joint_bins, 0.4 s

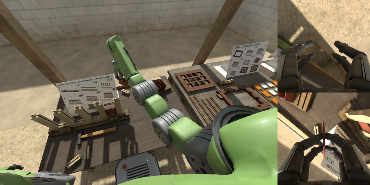R joints -17 46 37 32 115 152 -3, 644 -30 1023, 1 -3 -100, -73 69 -3, 0, tips 18 -6 146, 18 8 146, -18 8 146, -18 -6 146. L joints 72 19 13 65 146 107 -61, 243 692 755, 5 14 -99, 70 70 13, 50, tips 18 33 147, 18 -33 146, -18 -33 146, -18 33 147. Torso joints 701. Base. Head -14 53. Camera 106 -16 1539, 59 -15 -80, -24 -97 0

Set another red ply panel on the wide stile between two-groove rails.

96 151 146 87 130 127 112 0 128 128 128 128 128 128 128 128 128 128 128 128 128 131 121 134 127 130 127 101 128 128 128 128 128 128 128 128 128 128 128 128 128 128 128 128 128 128
